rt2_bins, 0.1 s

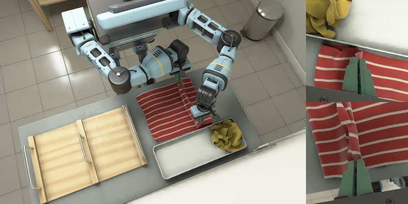R 381 160 95, 31 0 -95, 0 -100 0, 3. L 629 179 95, 29 0 -96, 0 -100 0, 2. Base. Camera 828 -200 1205, -32 16 -94, 35 93 4

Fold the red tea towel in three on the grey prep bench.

0 128 128 128 128 128 128 254 128 128 128 128 128 128 255 128 128 128
